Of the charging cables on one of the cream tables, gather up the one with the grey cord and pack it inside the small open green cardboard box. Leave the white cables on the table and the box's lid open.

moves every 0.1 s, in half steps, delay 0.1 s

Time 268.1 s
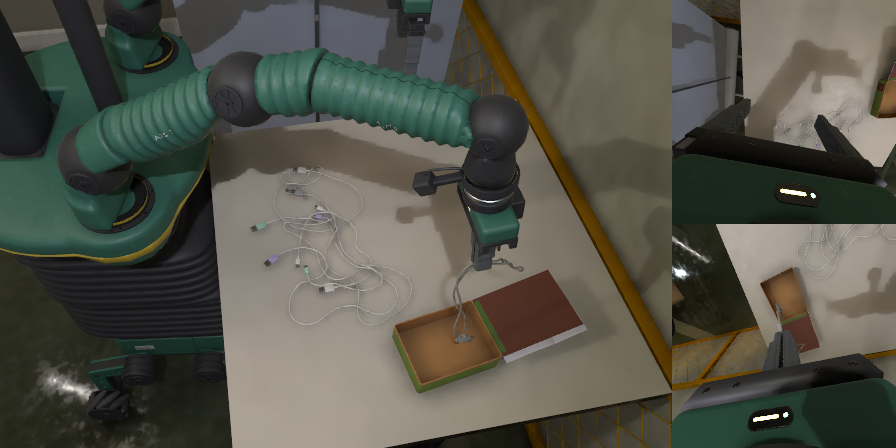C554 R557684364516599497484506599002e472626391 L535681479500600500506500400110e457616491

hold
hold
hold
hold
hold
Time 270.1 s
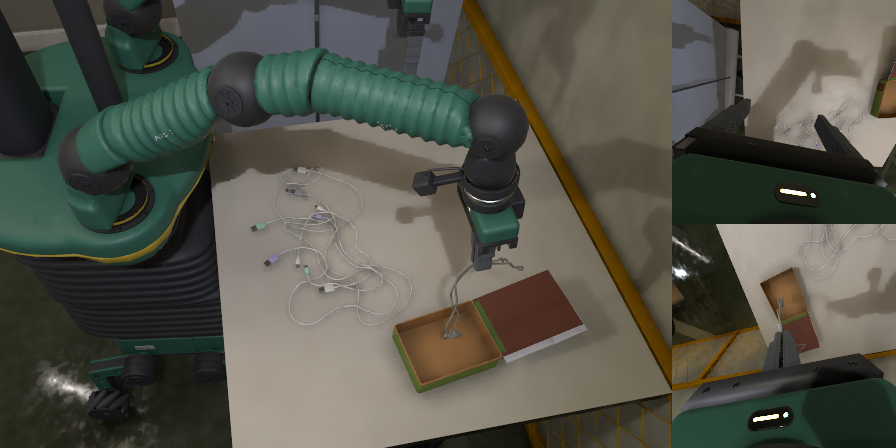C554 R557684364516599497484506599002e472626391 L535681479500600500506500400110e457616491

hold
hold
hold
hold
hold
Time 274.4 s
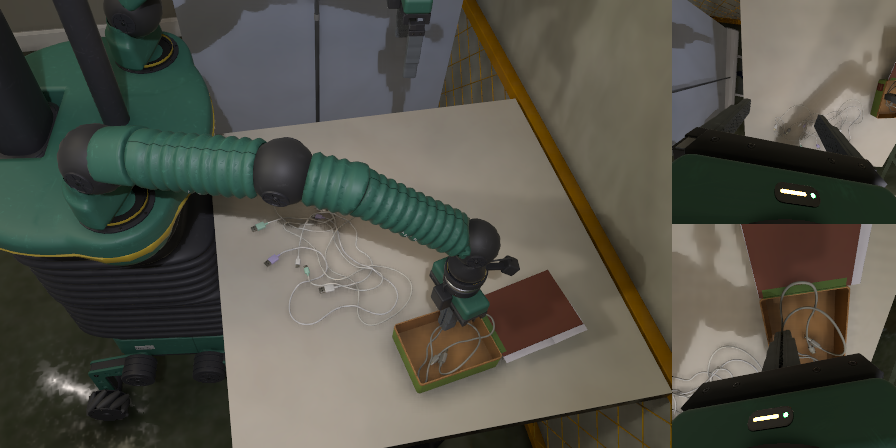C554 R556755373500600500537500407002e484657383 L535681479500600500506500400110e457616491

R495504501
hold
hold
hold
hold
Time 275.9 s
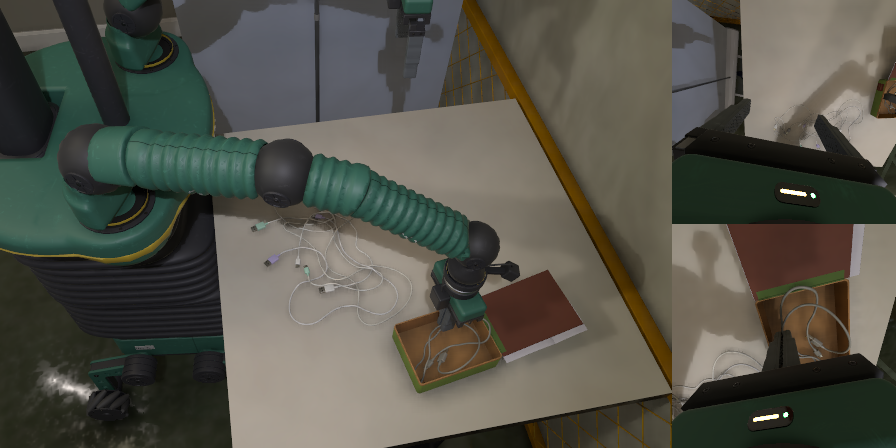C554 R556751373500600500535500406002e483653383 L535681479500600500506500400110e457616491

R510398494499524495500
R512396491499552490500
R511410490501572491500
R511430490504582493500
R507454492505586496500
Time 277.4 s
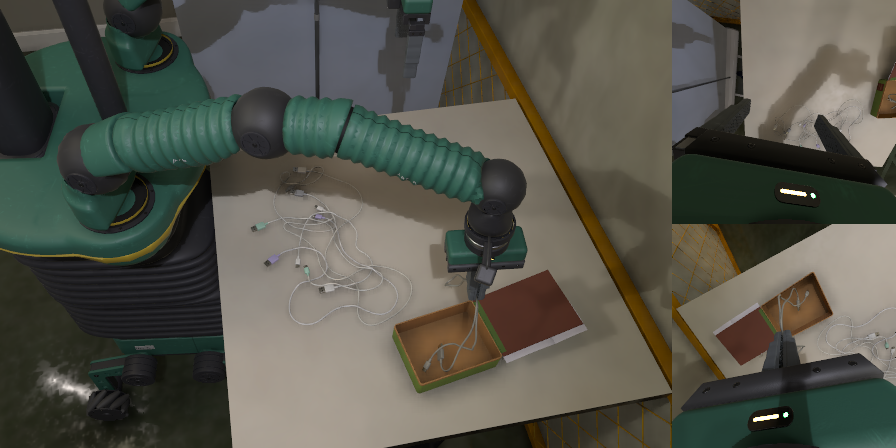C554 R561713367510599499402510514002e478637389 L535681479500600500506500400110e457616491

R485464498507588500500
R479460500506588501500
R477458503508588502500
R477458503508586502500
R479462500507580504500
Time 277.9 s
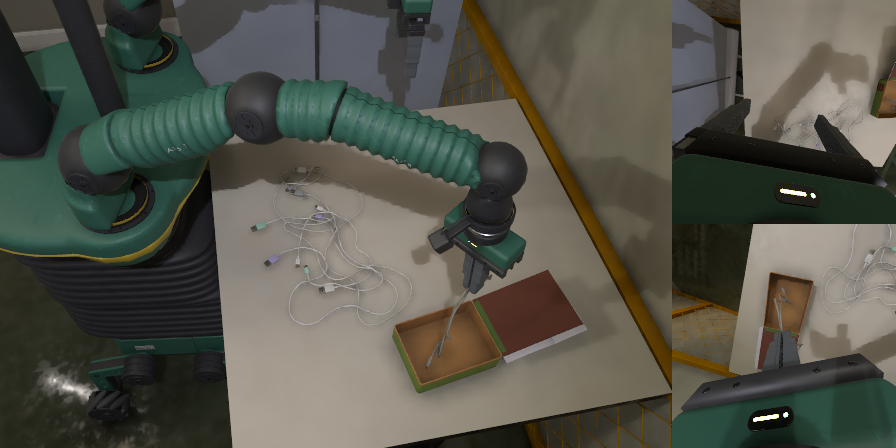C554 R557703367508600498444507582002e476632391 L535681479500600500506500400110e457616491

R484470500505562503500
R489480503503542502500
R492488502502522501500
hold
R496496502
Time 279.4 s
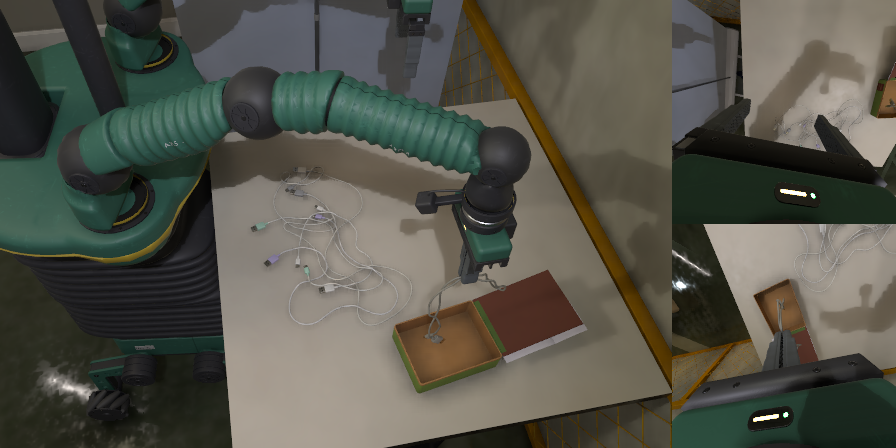C554 R555699367506600499482502598002e476632392 L535681479500600500506500400110e457616491

hold
hold
hold
hold
hold
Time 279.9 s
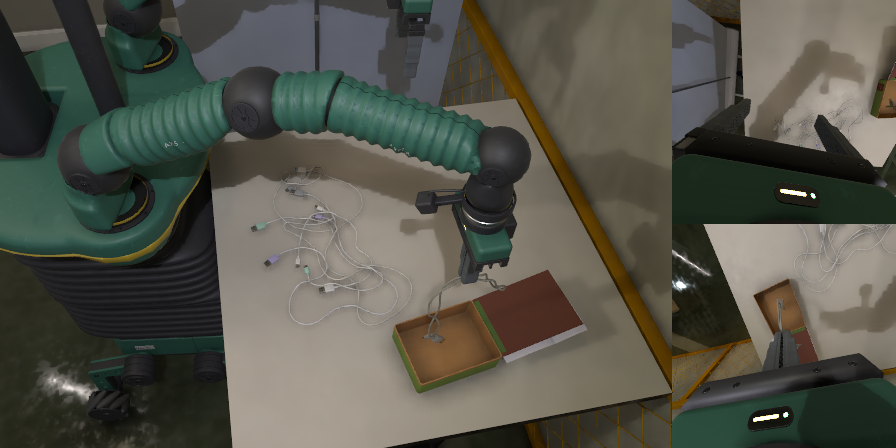C554 R555699367506600499482502598002e476632392 L535681479500600500506500400110e457616491

R500514496499500497500
R509532489499494495500
R529544478494472487500
R548546470488448481500
R544540480486426485500
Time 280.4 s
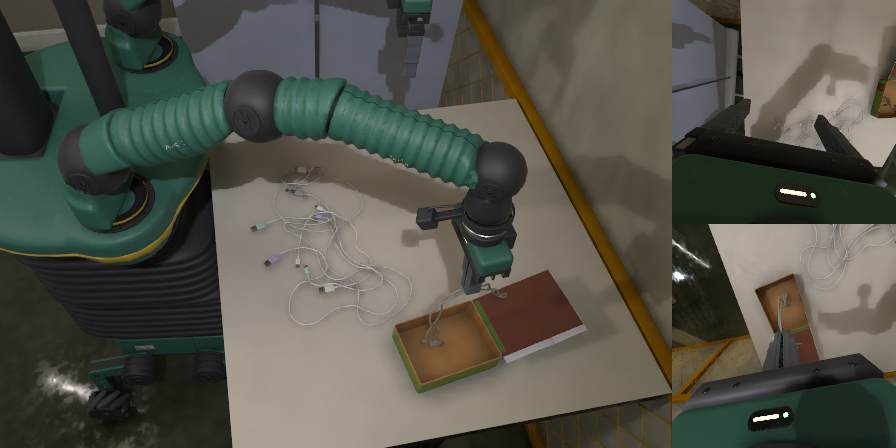C554 R559706363512599497469507595002e477635390 L535681479500600500506500400110e457616491

R533530496482414492500
R524526510480408495500
R521522515480406498500
R516522516481406501500
R511522516481406501500
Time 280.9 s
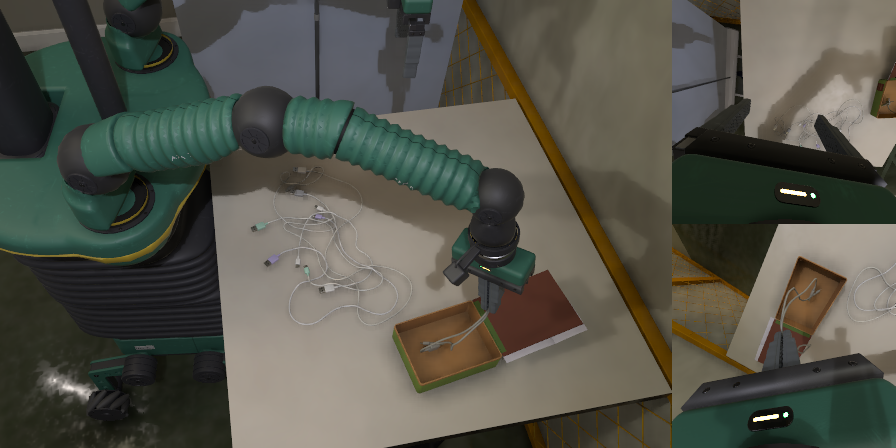C554 R568715363521598495411521540002e479639388 L535681479500600500506500400110e457616491

R503518518482408503500
R493516517483408506500
R489516515482408508500
R487516514482406508500
R489516515483406509500
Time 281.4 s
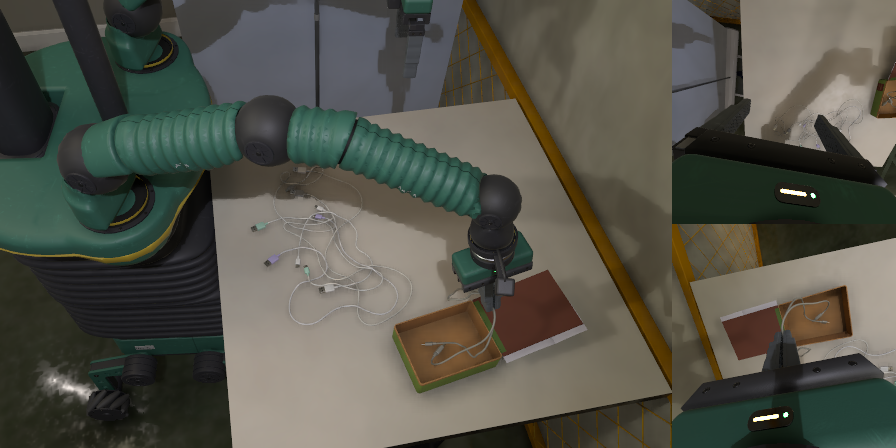C554 R568721367520598496412516455002e479640387 L535681479500600500506500400110e457616491

R489514515485408510500
R487516514485408510500
R486520513486406508500
R481522512488406509500
R480522511491406511500
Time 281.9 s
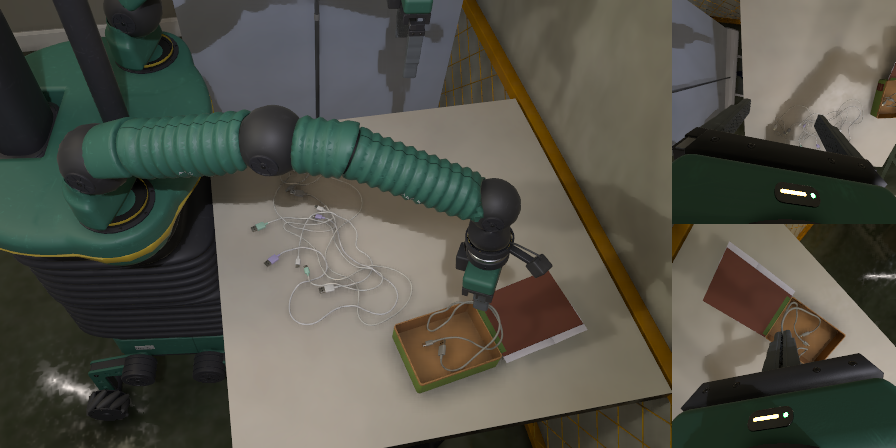C554 R566727370514599498478501402002e480644385 L535681479500600500506500400110e457616491

R479522508491406511500
R477528507491410511500
R473550510494426510500
R471574513497450510500
R472588512499494509500
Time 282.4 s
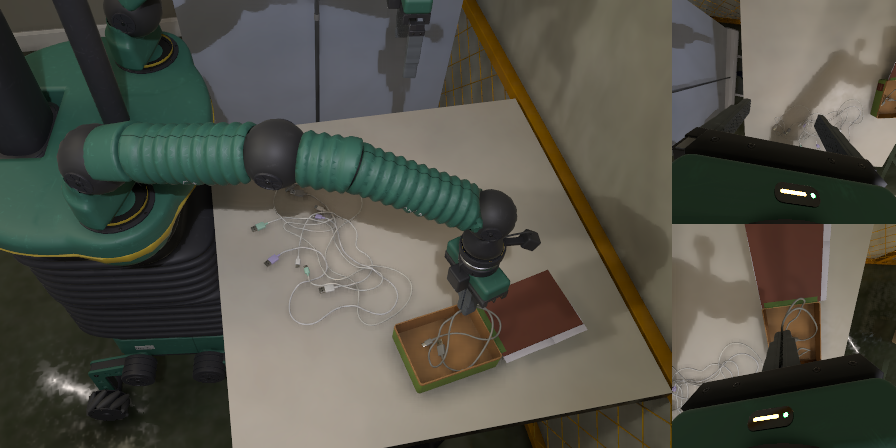C554 R560738372505600499553496415002e482650383 L535681479500600500506500400110e457616491

R474588508502532508500
R479570504501540505500
R486546501501532503500
R491518499
R496502500
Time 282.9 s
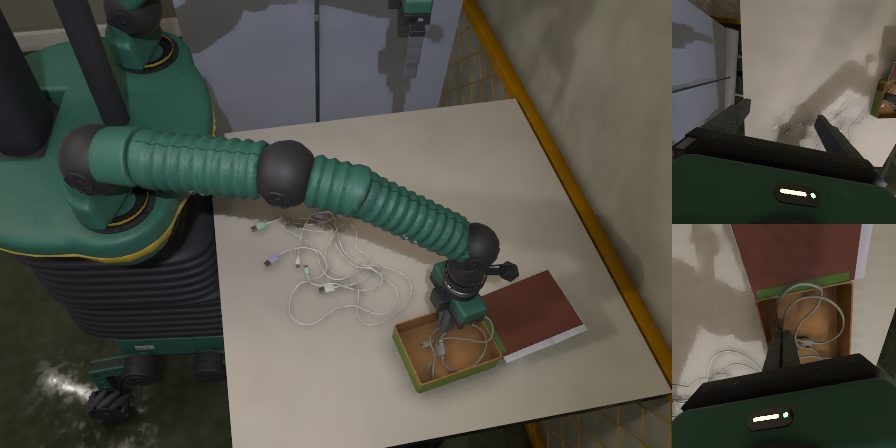C554 R556757373499600500534500406002e484659384 L535681479500600500506500400110e457616491

hold
hold
hold
hold
hold
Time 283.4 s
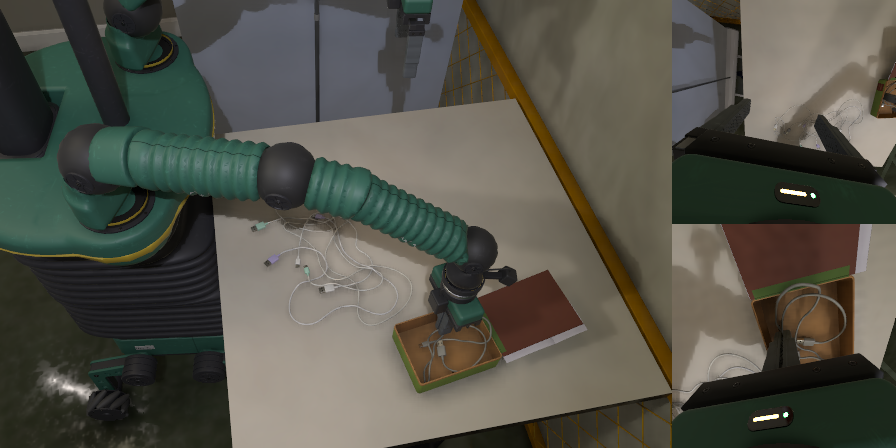C554 R556757373499600500534500406002e484659384 L535681479500600500506500400110e457616491

hold
R487494499e495490488
R477494496e491476483
R472494493501502498500e489468487
R470496492
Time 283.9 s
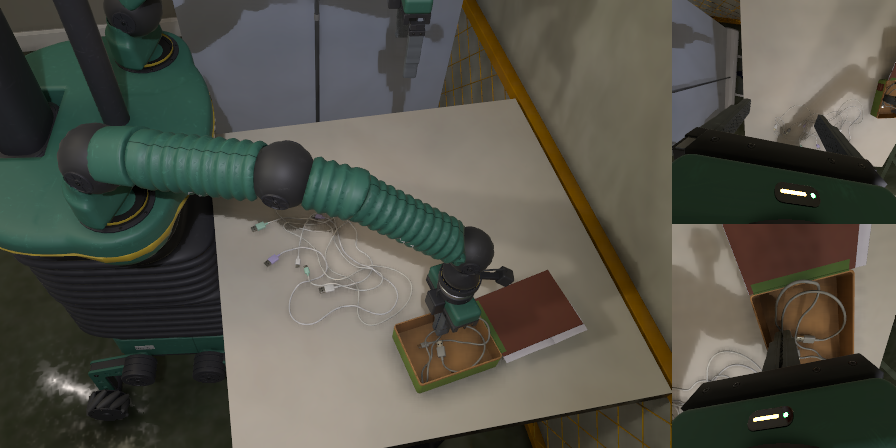C554 R553757372499600500534500406002e482653381 L535681479500600500506500400110e457616491

R474496494
R480496495
R488496497
hold
hold
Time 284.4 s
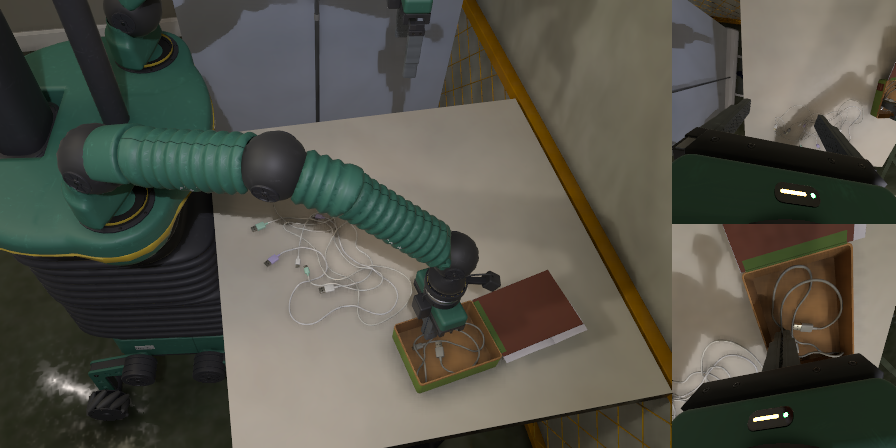C554 R548757370500600500533500406002e481649380 L535681479500600500506500400110e457616491

hold
hold
hold
hold
hold
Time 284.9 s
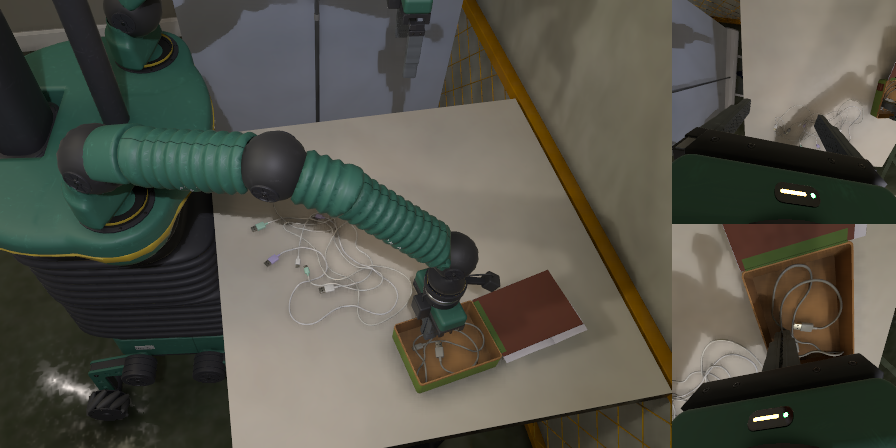C554 R548757370500600500533500406002e481649380 L535681479500600500506500400110e457616491

hold
hold
R499494497
R501494491498500499516
hold
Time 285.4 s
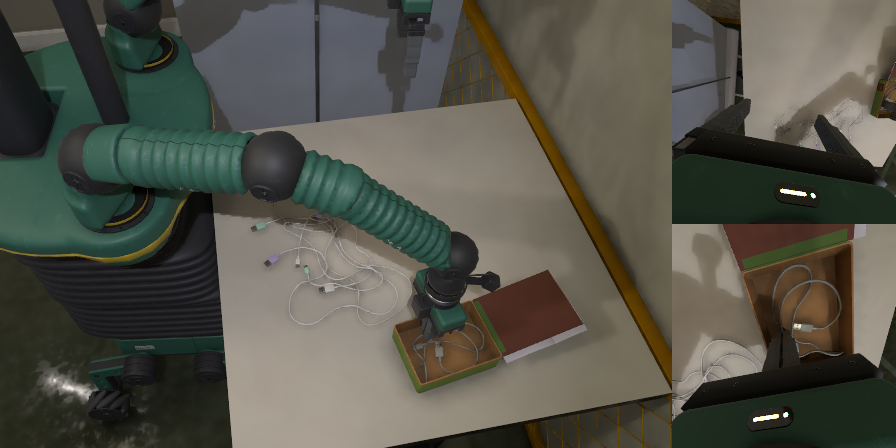C554 R548757369500600500533500406004e481649379 L535681479500600500506500400110e457616491

hold
hold
R499494502
R499478502
R499458502
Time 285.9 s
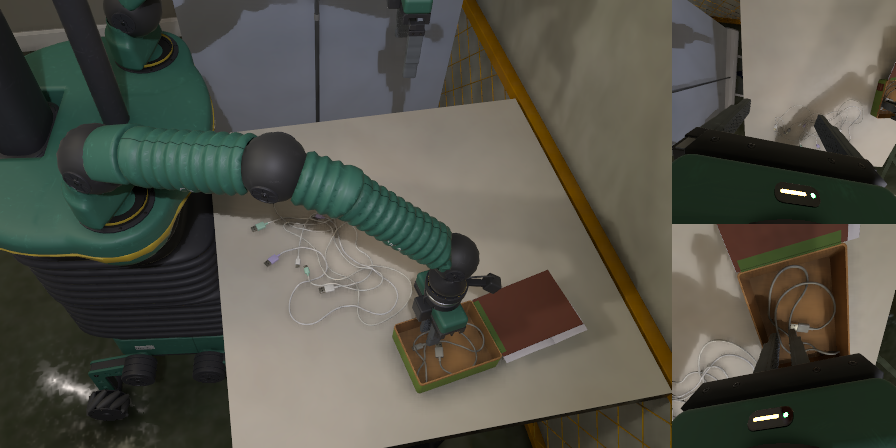C554 R549756369500600499533499406018e480648379 L535681479500600500506500400110e457616491

R497440501501498498500
R493428500501498498515
R487418499500502500500
R481414501499506502528
R471410502499508502500
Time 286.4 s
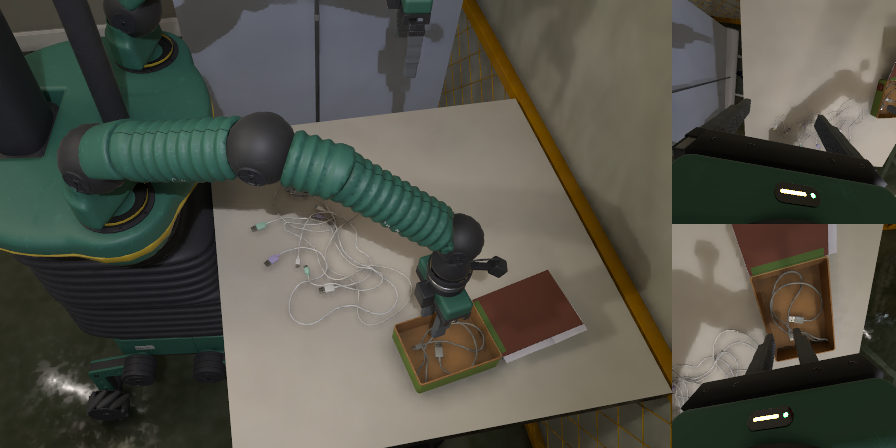C554 R547739368501600500533499406040e475636380 L535681479500600500506500400110e457616491

R467408501500510500524
R465414500502510501500
R469422501502508501509
R477442500
R484462500499504502500
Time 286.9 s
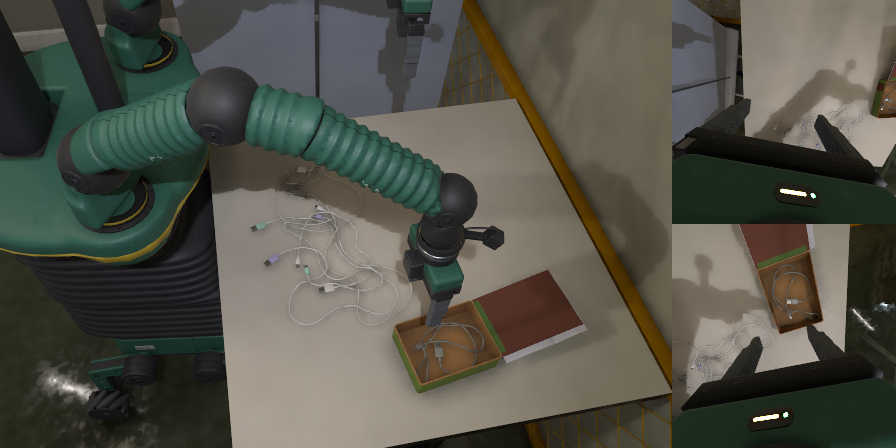C554 R540717368501600500525499403077e466621381 L535681479500600500506500400110e458616491

R490480501
hold
hold
hold
hold
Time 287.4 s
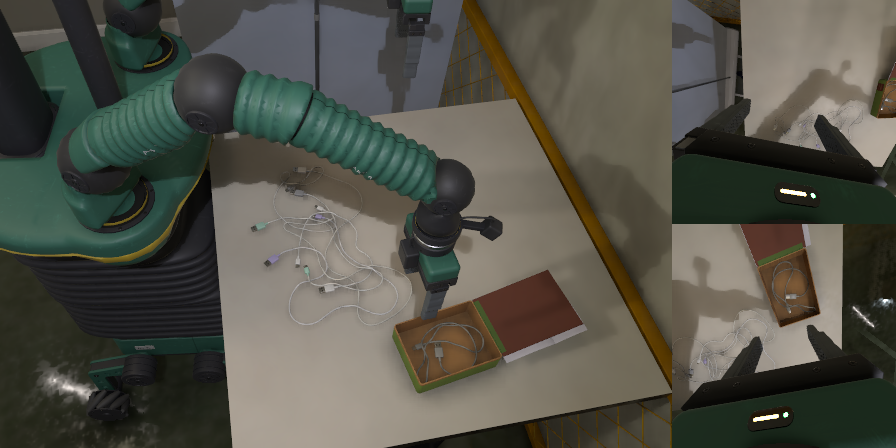C554 R538714368500600499524499403077e465620382 L535681479500600500506500400110e458616491

R499496502
hold
R499496502
hold
hold
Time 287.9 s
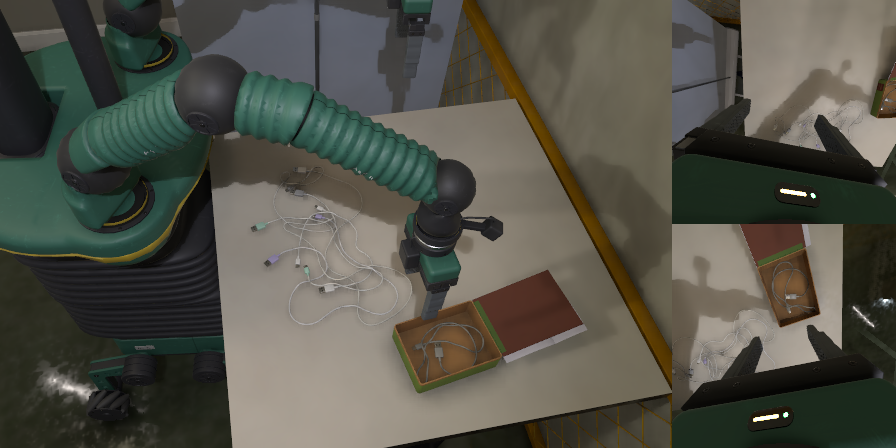C554 R539714368500600499524499403077e465620382 L535681479500600500506500400110e457616491

done
